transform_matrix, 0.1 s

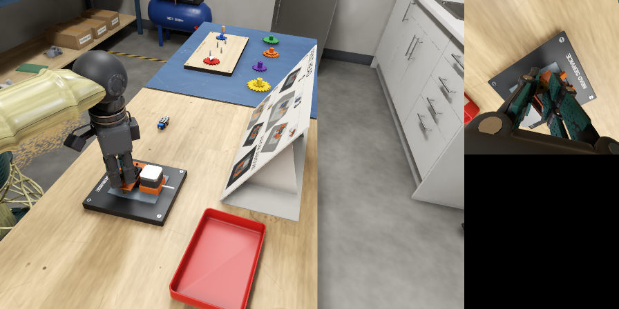R 644 92 87, -1 0 -100, -80 60 0, 17. Camera 1025 -255 573, -26 71 -65, 91 41 8
matrix: -0.596 -0.803 -0.006 0.644 -0.803 0.596 -0.003 0.092 0.005 0.003 -1.000 0.087; gripper: 0.017

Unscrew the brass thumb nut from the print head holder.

matrix: -0.596 -0.803 -0.006 0.644 -0.803 0.596 -0.002 0.091 0.005 0.003 -1.000 0.086; gripper: 0.028
